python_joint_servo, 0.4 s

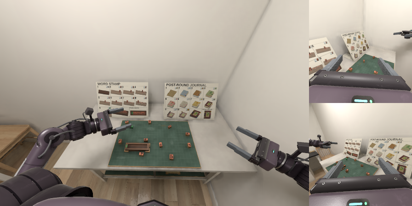R joints -32 63 22 116 -28 37 -124, 465 -235 1076, 50 86 -8, 86 -51 -5, 110. L joints -35 33 43 128 -54 19 -139, 426 280 1068, 74 -66 -16, -67 -74 -7, 110. Torso joints 755. Base. Camera 131 24 1475, 72 23 -65, 30 -95 0
right.servo_j([-0.555, 1.108, 0.387, 2.032, -0.485, 0.654, -2.167])
right.gripper.move(0.110)
left.servo_j([-0.614, 0.579, 0.755, 2.234, -0.934, 0.334, -2.429])
left.gripper.move(0.110)
torso.move(0.755)
base.move(0.000, 0.000, 0.000)

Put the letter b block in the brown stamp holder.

right.servo_j([-0.557, 1.107, 0.391, 2.033, -0.485, 0.654, -2.167])
left.servo_j([-0.280, 0.923, 0.335, 2.010, -0.922, 0.164, -2.349])
left.gripper.move(0.047)
